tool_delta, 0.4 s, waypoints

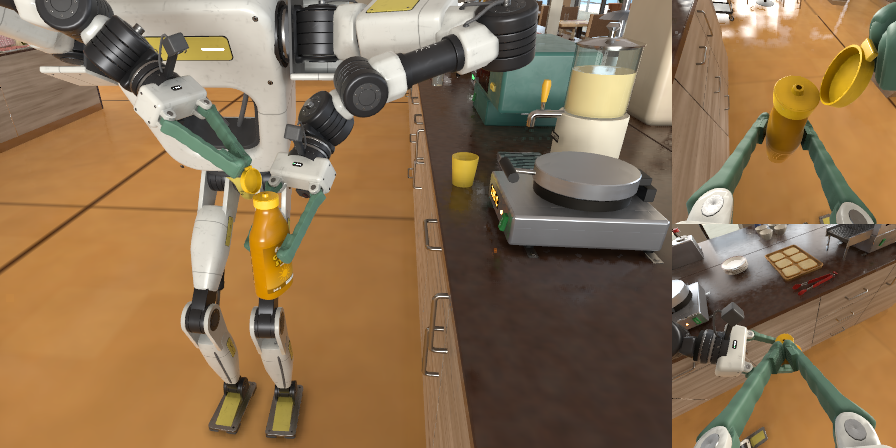R -149 236 641, 71 61 -36, -45 0 -89, 0. L -111 365 620, -36 61 -70, -89 0 46, 44. Camera 515, -1 47 88, 100 2 0

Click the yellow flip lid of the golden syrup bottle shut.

R522499529500500500500 L501500499500500500491
